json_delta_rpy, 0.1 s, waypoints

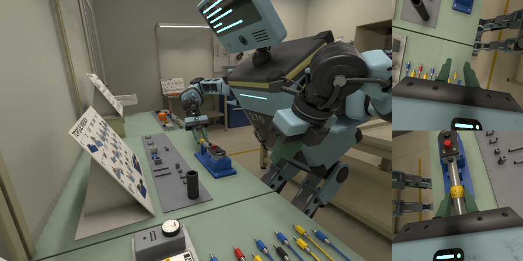R 330 -160 61, 0 70 -71, 100 0 0, 30. L 315 319 174, 0 -46 -89, -100 0 0, 30. Base. Camera 631 651 368, -31 -91 -28, -94 34 -6

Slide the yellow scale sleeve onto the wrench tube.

{"right": {"position": {"x": -0.5, "y": 4.4, "z": 0.0}, "rotation": {"roll": 0.1, "pitch": 0.0, "yaw": 0.0}, "grip": 0.00}, "left": {"position": {"x": 0.3, "y": -0.5, "z": 0.4}, "rotation": {"roll": -0.2, "pitch": 0.2, "yaw": 0.1}}, "base": {"forward": -0.4, "left": 0.4, "turn_left": 0.0}}
